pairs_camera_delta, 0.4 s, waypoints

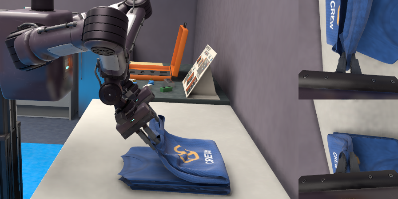R 17 136 1217, 63 75 19, -78 61 16, 7. L 23 79 1433, 63 75 19, -78 61 16, 9. Base. Camera 1387, 4 -97 -26

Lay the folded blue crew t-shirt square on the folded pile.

R: position x=-12 y=+29 z=+8 rotation rx=+0.0 ry=+0.9 rz=-3.6 grip=-3 | L: position x=-14 y=+28 z=+9 rotation rx=+0.0 ry=+1.0 rz=-3.2 grip=-3 | base forward=+0 left=+0 turn_left=+0.0
